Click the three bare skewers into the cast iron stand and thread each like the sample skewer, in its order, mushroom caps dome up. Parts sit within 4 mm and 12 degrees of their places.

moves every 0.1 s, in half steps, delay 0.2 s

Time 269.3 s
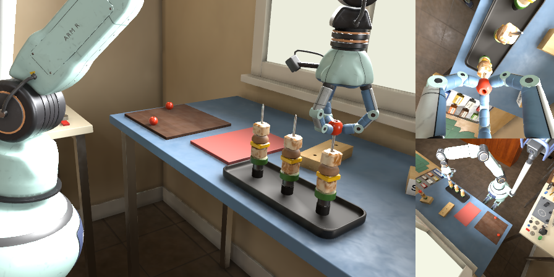C520 R560554411500600500581500559022t500480632i516507632m484508632e475483425

R500518500
hold
R500500500
hold
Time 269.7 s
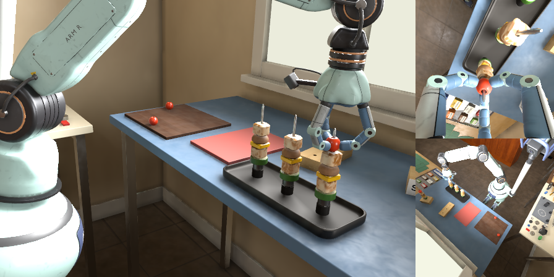C520 R561561411500600500581500559022t500480632i516507632m484508632e476484425

Rt500504498i494498497m505497497
Rt500501499i498499499m502499499
Rt500499500i501500500m499500500
Rt500497500i503501500m497501500
Rt500495500i504502500m496502500
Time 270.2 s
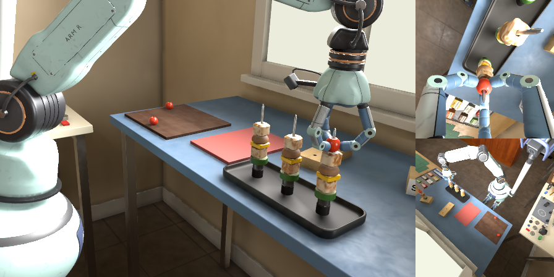C520 R561561411500600500581500559023t500479632i517508632m483509632e476484425

Rt500487502i512508501m488508501
Rt500490501i510508501m490507501
Rt500494501i507506501m493505501
hold
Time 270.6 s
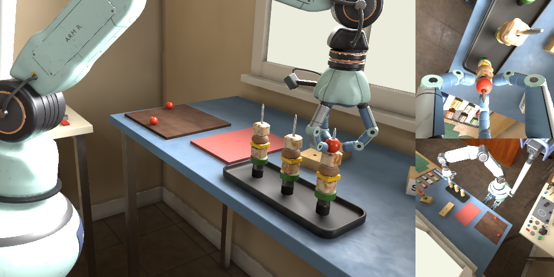C520 R561561411500600500581500559045t500468633i526514633m474514633e476484425

hold
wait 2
R482478487
R460456472
R437456456
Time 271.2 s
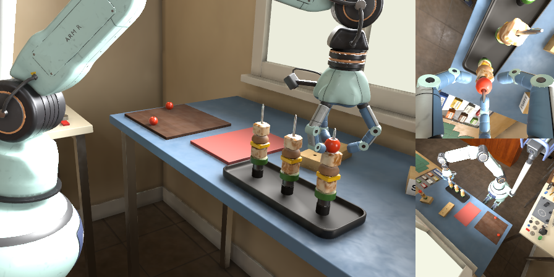C520 R560561411500600500581500559049t500467633i528516633m472516633e475482425

R422470451
R414488476
R411504515
R421514553
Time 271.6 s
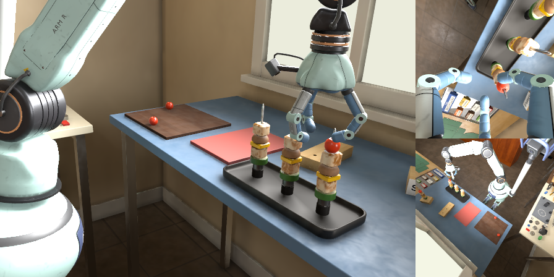C520 R546553402501600500581499559049t500467633i528516633m472516633e461472425

R433516579
R439516590
R438516592
R439518590
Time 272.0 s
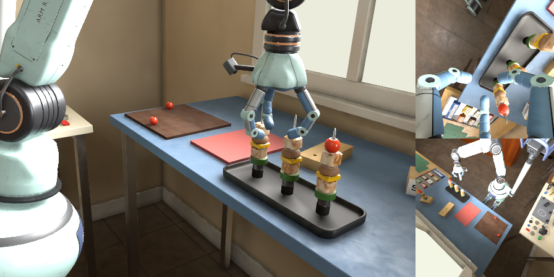C520 R531555412501600500581500559049t500467633i528516633m472516633e450466430

R439518590502500501500
R439516590
R439516590
R439518590
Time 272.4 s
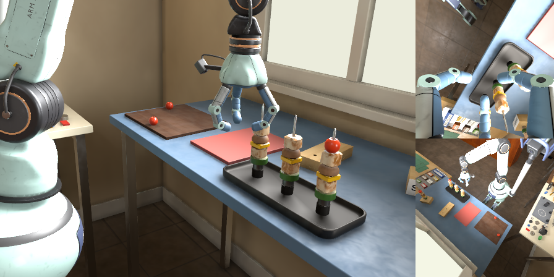C520 R517559432501600499581500559049t500467633i528516633m472516633e437462435

R441518589
R439516590
R439516590
R440516591
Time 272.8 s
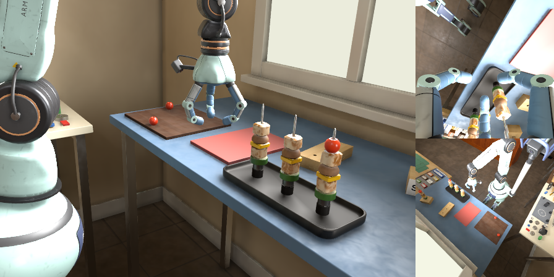C520 R504563452501600499581500559049t500467633i528516633m472516633e428460436

R441518594
R445518596502500501500
R449516595
R450518598
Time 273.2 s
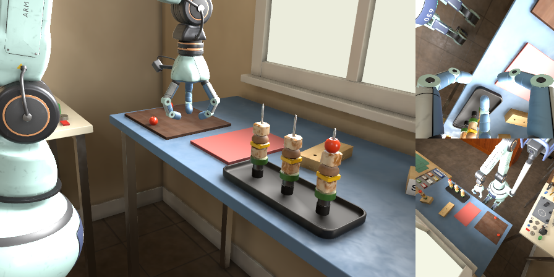C520 R488567475501600499581500559049t500467633i528516633m472516633e426459435

R454518600
R457516602
R460516605
R460518605
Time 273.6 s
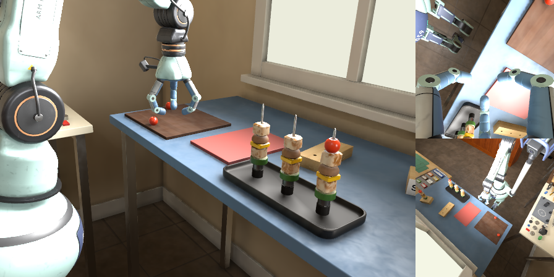C520 R477571496501600499581500559049t500467633i528516633m472516633e432461441

R460518605
R463518604
R462518602
R464516587
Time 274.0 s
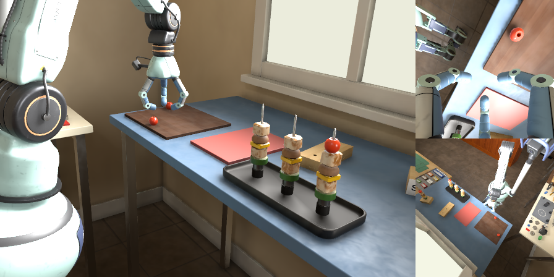C520 R469574515500600499581500559049t500467633i528516633m472516633e436464451

R470514567
R478510545
R485508526
R492504512
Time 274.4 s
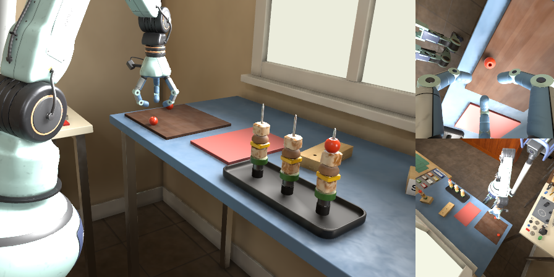C520 R461578534500600499581500559049t500467633i528516633m472516633e438469464

hold
hold
hold
hold
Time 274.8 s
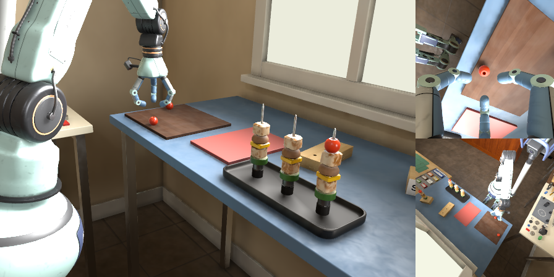C520 R459579537500600500581500559049t500467633i528516633m472516633e438470466

R502520501
R502540501
R502546501
R500544500
R500538500
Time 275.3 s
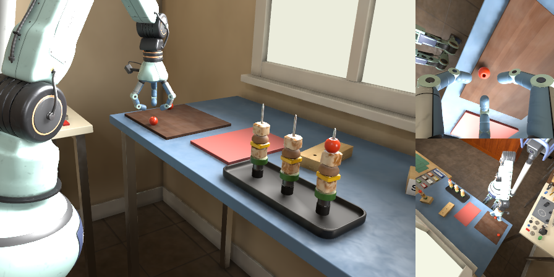C520 R459584538500600500581500559049t500467633i528516633m472516633e439472470

R500532500
R500522500
R500516500
hold
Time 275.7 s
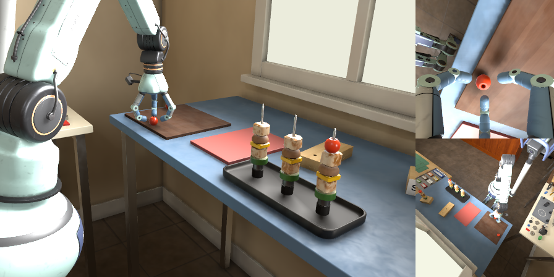C520 R459592538500600500581500559049t500467633i528516633m472516633e440475473

hold
hold
hold
hold
Rt500506499i496498499m504498499
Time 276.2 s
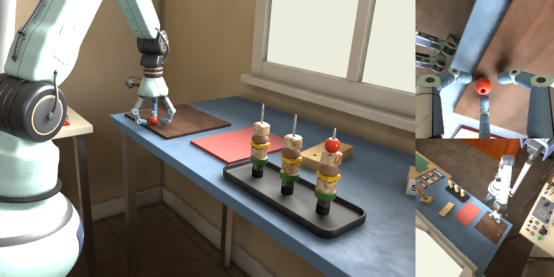C520 R459594538500600500581500559049t500467633i528516633m472516633e441475473

hold
hold
Rt500502500i495497500m505498500
Rt500507500m504498500
Ri496497500m504498500
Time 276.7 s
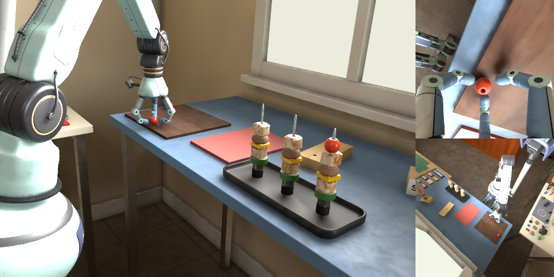C520 R459594538500600500581500559039t500473633i524514633m476514632e441475473

Rt500504500i495497500m504497500
Rt500502500i495497500m504497500
Rt500502500i495498500m504497500
Rt500503500i495498500m504498500
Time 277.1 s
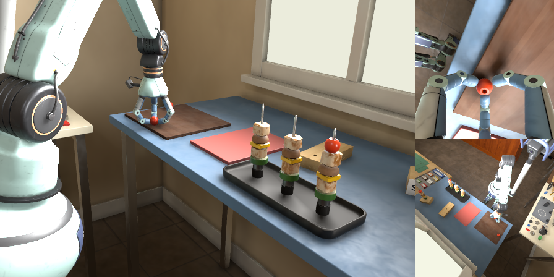C520 R459594538500600500581500559028t500478633i519511633m480511633e441475473

Rt500499499i499500499m501500499
Rt500501498i496497497m504498497
Rt500504497i493496495m507496495
Rt500506497i491495494m509495495
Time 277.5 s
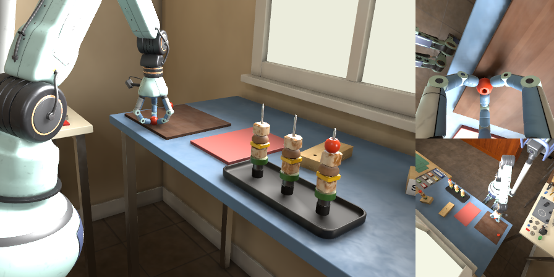C520 R459594538500600500581500559025t500479632i517510633m482510632e441475473

hold
R504486497
R508460493
R520444476
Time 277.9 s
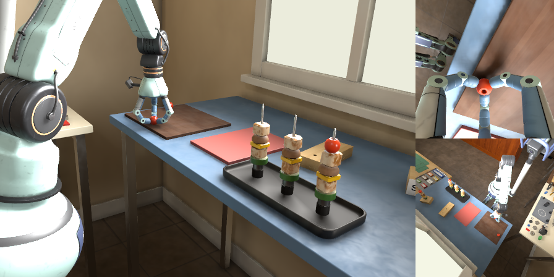C520 R460592537500600500581500559022t500480632i516509632m484509631e441475473

R539446452i493496496
R555452433498500499500
R563456426
R563458426
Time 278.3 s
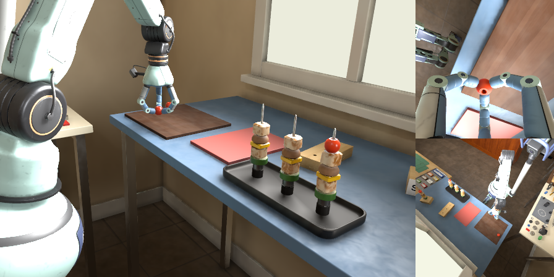C520 R468581528500600500581500559022t500480632i516508632m484509631e440469462

R560460427
R561460425
R563460426
R563460426
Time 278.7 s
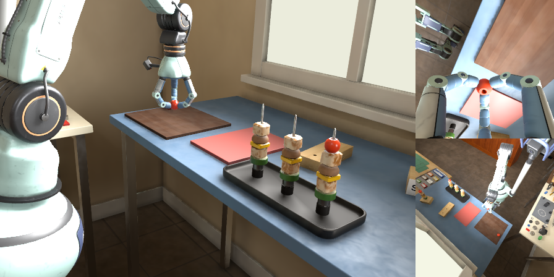C520 R480573514500600501581500559022t500480632i516508632m484509631e439466453

R563460426
R563460426
R563460426
R563460426
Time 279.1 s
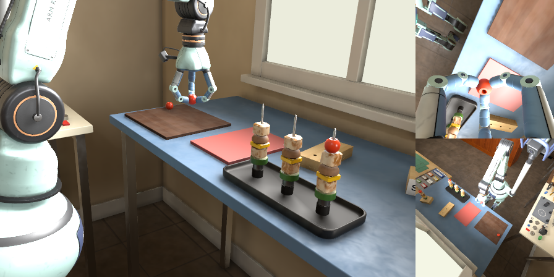C520 R495563495500600501581499559022t500480632i516508632m484509631e436463443

R563460424
R562460428
R562460428
R565462425
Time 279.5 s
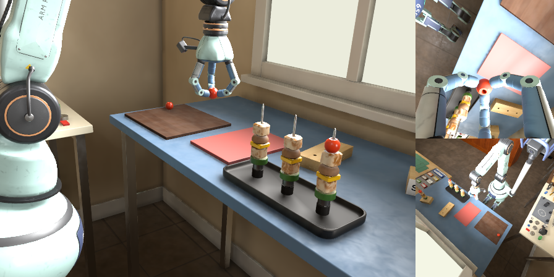C520 R508554479500600500581499559022t500480632i516508632m484509631e436462440

R565466425
R566470423
R564476422
R565484420500502500500
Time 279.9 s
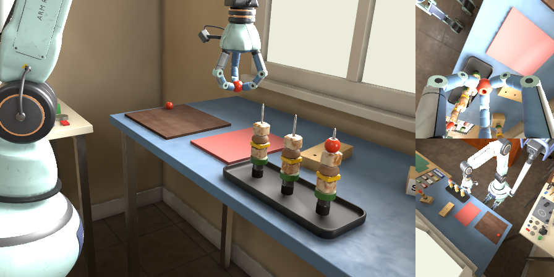C520 R521547464500600500581499559022t500480632i516508632m484509631e439463439

R567492421
R568498420498500499500
R568500420
R560504427
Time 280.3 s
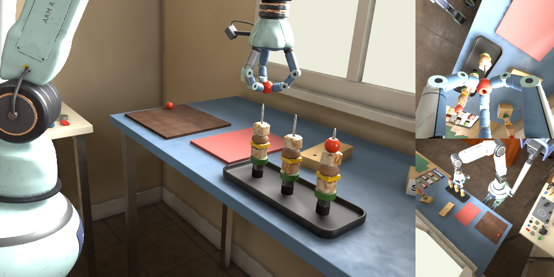C520 R537544444500600501581500559022t500480632i516508632m484509631e452468437

R548508441t500505497i493496496m507495496
R534510461
R520508476
R511504487
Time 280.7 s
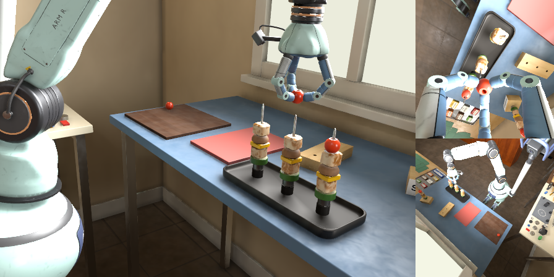C520 R548545431500600500581500559022t500480632i516508632m483508632e462473434

hold
hold
hold
hold
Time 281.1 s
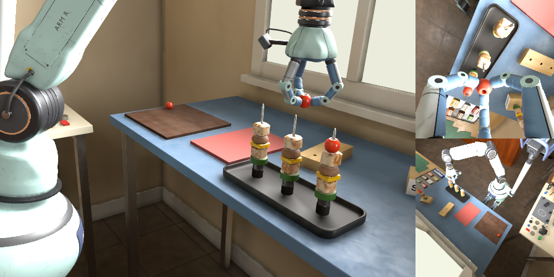C520 R550546430500600500581500559022t500480632i516508632m483508632e463474433

hold
R488508503
R479516507
R484518506
R492518503
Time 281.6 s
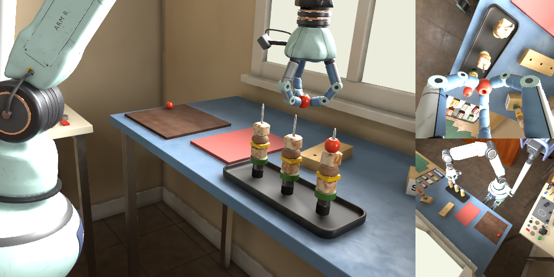C520 R549546430500600500581500559022t500480632i516508632m483508632e462473433

R497520501
R500522500
R500532500
R500540500
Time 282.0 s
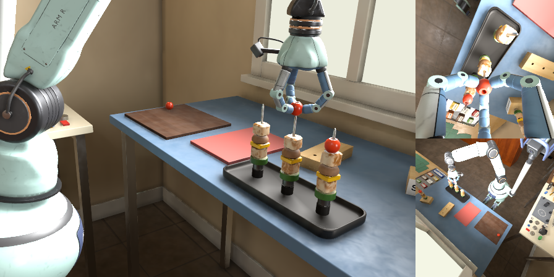C520 R546551431500600500581500559022t500480632i516508632m483508632e461472434

R500540500
R500534500
R500520500
hold
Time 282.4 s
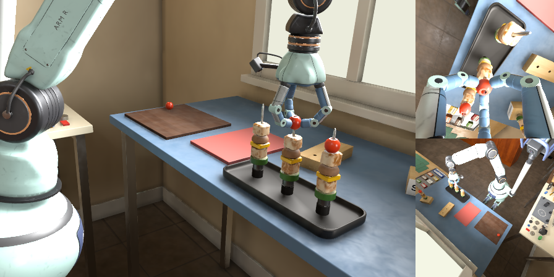C520 R546559431500600500581500559022t500480631i516508632m483508632e463473434

hold
hold
Ri494495496m508497495
Rt500502499i497497499m504498498
Rt500501500i499500500m500499500
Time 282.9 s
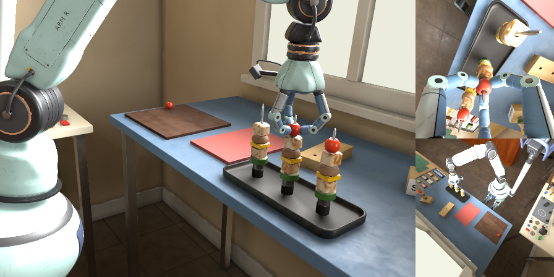C520 R546561431500600500581500559022t500480631i516508632m483508632e463473434

Rt500498500i501502500m498501500
Rt500496500i503502500m496502500
Rt500489500i510506500m491506500
Rt500488502i512507501m489507501
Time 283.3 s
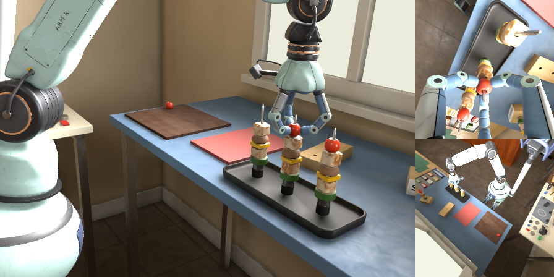C520 R546561431501600500581500559025t500479632i517509632m481509632e463473434

Rt500492501i509506501m492506501
Rt500497501
hold
hold
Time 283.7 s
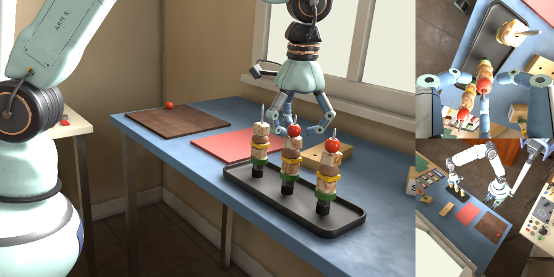C520 R546561431501600500581500559050t500467633i528516633m471516633e463473434

R482478487
R461456479
R438456495
R423468521
R423482554
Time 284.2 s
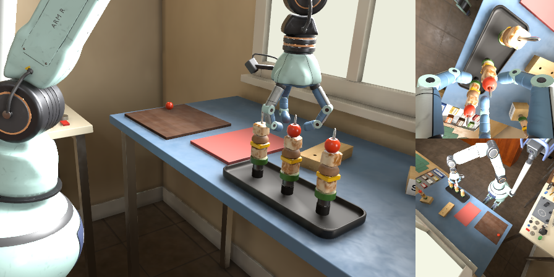C520 R543556428501600500581499559050t500467633i528516633m471516633e458471433

R431492578
R435498588
R436500591
R439502595
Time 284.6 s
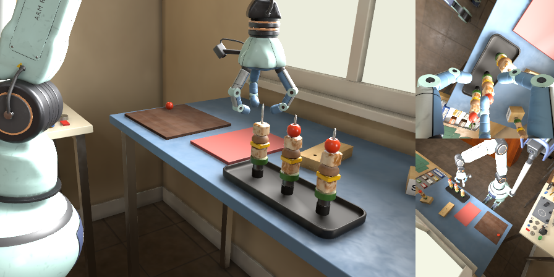C520 R526552438501600500581499558050t500467633i528516633m471516633e443464436

R445506596
R449510600
R456514601
R459518602
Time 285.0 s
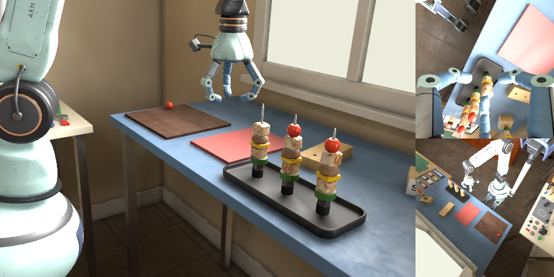C520 R513552459501600499581499558050t500467633i528516633m471516633e433461437

R463522604
R465524605
R465524605
R466524606
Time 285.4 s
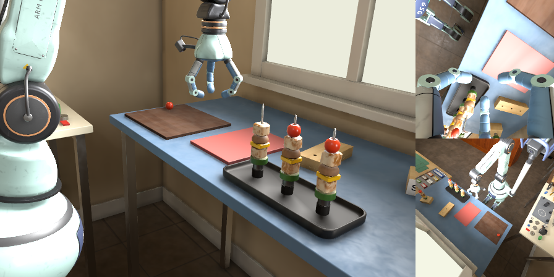C520 R503556484501600499581500558050t500467633i528516633m471516633e435462441

R466524608
R464524607
R465524605
R465526605
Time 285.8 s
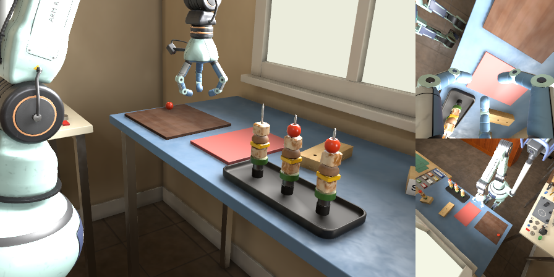C520 R495561507501600499581500558050t500467633i528516633m471516633e440465450

R466526606
R466524606
R465524605
R465526605
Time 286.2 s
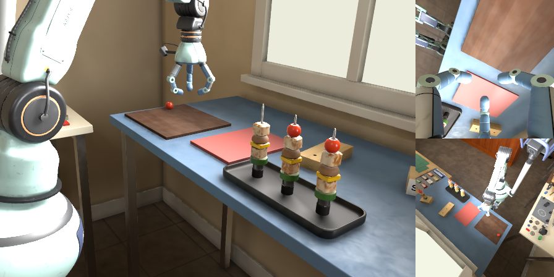C520 R487566529500600499581500558050t500467633i528516633m471516633e444472464

R465526605
R466524606
R466524606
R465526605
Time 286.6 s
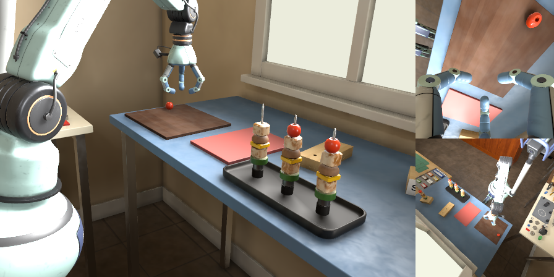C520 R479571552500600499581500558050t500467633i528516633m471516633e446481480

R466526603
R468522589
R472518571
R480512546
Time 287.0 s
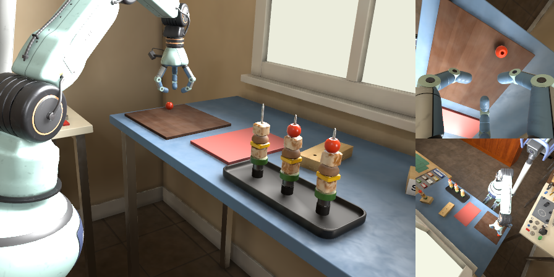C520 R471576574500600499581501558050t500467633i528516633m471516633e444496496

R490508526
R497504512
hold
hold
